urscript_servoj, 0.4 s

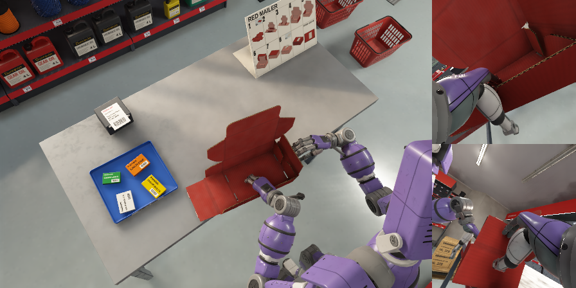R joints 28 17 10 90 112 -82 -71, 442 -129 107, 16 86 -48, 26 43 86, 64, tips 15 7 124, 21 86 126, 4 86 125, -12 87 122. L joints 34 22 -43 123 -3 -87 45, 433 59 10, 11 0 -99, -99 6 -11, 96, tips 16 8 123, 21 -106 124, 4 -106 125, -13 -107 122. Torso joints 480. Base. Camera 266 486 1235, 32 -29 -90, -58 -81 6
servoj([0.4824, 0.2962, 0.1806, 1.5789, 1.9494, -1.4312, -1.2310]) # right
rq_move(85) # right
set_thumb([0.015, 0.007, 0.124]) # right
set_index([0.021, 0.086, 0.126]) # right
set_middle([0.004, 0.086, 0.125]) # right
set_ring([-0.012, 0.087, 0.122]) # right
servoj([0.6001, 0.3859, -0.7454, 2.1537, -0.0539, -1.5161, 0.7779]) # left
rq_move(0) # left
set_thumb([0.016, 0.008, 0.123]) # left
set_index([0.021, -0.106, 0.124]) # left
set_middle([0.004, -0.106, 0.125]) # left
set_ring([-0.013, -0.107, 0.122]) # left
set_torso([0.480])
set_base([0.000, 0.000, 0.0000])

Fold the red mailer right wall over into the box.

servoj([0.5393, 0.3071, 0.1399, 1.5667, 1.9181, -1.4591, -1.2775]) # right
rq_move(84) # right
set_index([0.021, 0.087, 0.126]) # right
servoj([0.6026, 0.3805, -0.7388, 2.1293, -0.0145, -1.5326, 0.7710]) # left
rq_move(32) # left
set_thumb([0.015, 0.008, 0.123]) # left
set_middle([0.005, -0.089, 0.128]) # left
set_ring([-0.012, -0.107, 0.122]) # left
set_base([0.000, 0.000, 0.0002])
